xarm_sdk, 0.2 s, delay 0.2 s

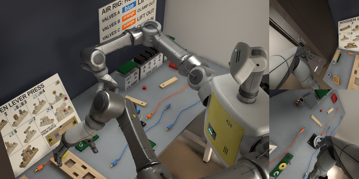R 467 -420 179, 29 56 -78, -82 -28 -50, 71, tips 9 -10 133, 17 108 136, 6 47 81, -10 43 71. L 674 -31 354, 0 0 -100, -100 0 0, 104, tips 9 10 133, 25 -112 135, 6 -113 135, -11 -113 131. Base. Camera 775 745 1276, -28 -72 -64, -94 34 3
right.set_servo_cartesian([466.8, -419.8, 179.2, -147.2, 22.1, -57.7])
right.set_gripper_position(584)
right.move_thumb(8.7, -10.2, 133.0)
right.move_index(16.7, 107.7, 135.6)
right.move_middle(6.5, 46.8, 80.6)
right.move_ring(-10.4, 43.1, 71.3)
left.set_servo_cartesian([674.2, -30.5, 354.2, 179.9, 0.1, -90.0])
left.set_gripper_position(850)
left.move_thumb(8.8, 9.9, 133.1)
left.move_index(24.9, -112.5, 134.8)
left.move_middle(6.5, -112.5, 135.3)
left.move_ring(-11.4, -113.2, 131.3)
base.move(0.0, 0.0, 0.0)

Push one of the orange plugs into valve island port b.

right.set_servo_cartesian([452.0, -473.6, 165.9, -171.6, 13.6, -104.8])
right.set_gripper_position(587)
right.move_thumb(8.8, -9.9, 133.1)
right.move_index(16.6, 112.3, 133.8)
right.move_middle(6.5, 46.8, 80.5)
right.move_ring(-10.4, 43.1, 71.2)
left.set_servo_cartesian([674.0, -30.7, 354.7, 179.9, 0.1, -90.0])
base.move(0.0, -0.1, 0.0)
